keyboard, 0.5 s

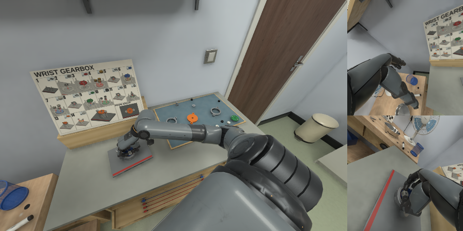R -220 558 291, -7 100 -2, -94 -7 -34, 4, tips 17 31 107, 25 59 109, 6 45 63, -14 43 56. L -438 170 120, 0 100 0, 88 0 -47, 96, tips 17 13 122, 29 -106 123, 6 -107 125, -18 -107 121. Base. Head -38 45. Camera 602, 0 71 71, 100 0 0

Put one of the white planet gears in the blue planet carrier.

R> z4 thumb -3 -12 4 index 1 13 7
